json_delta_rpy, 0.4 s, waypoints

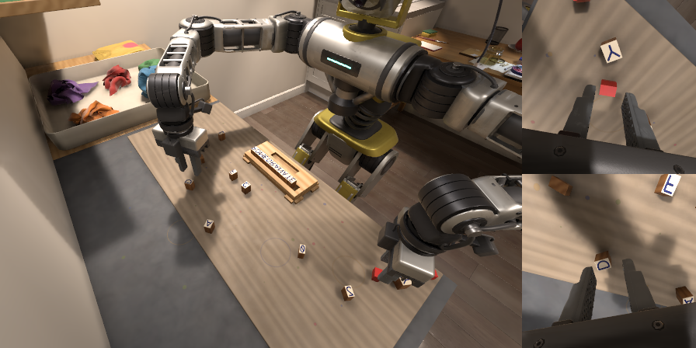R 514 -87 83, 0 0 -100, -51 86 0, 31. L 333 363 64, 0 0 -100, 91 42 0, 31. Base. Camera 640 348 513, -43 -53 -73, -78 62 2

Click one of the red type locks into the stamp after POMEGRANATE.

{"right": {"position": {"x": 8.3, "y": -7.7, "z": -14.1}, "rotation": {"roll": 0.0, "pitch": -0.5, "yaw": 5.2}, "grip": 0.27}, "left": {"rotation": {"roll": -0.2, "pitch": -0.1, "yaw": -0.9}}, "base": {"forward": -0.1, "left": -0.1, "turn_left": 0.0}}
